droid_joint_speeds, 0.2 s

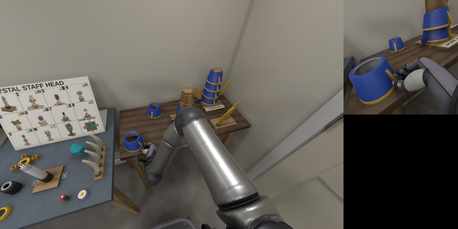R joints 99 -2 30 108 15 83 46, 508 36 21, 68 59 -43, 65 -76 0, 1, tips 12 31 104, 20 44 106, 5 45 105, -9 34 51. Torso joints 714. Base. Head -15 46. Camera 129 -22 628, 67 -18 -72, -26 -97 0

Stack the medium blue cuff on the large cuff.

[0.06, 0.01, 0.02, 0.06, 0.03, 0.00, -0.02, 1.00, 0.000, 0.000, 0.000, 0.000, 0.000, 0.000, 0.000, 0.000, 0.000, 0.000, 0.003, -0.007, 0.000, 0.000, 0.000, 0.00, 0.00, 0.00]
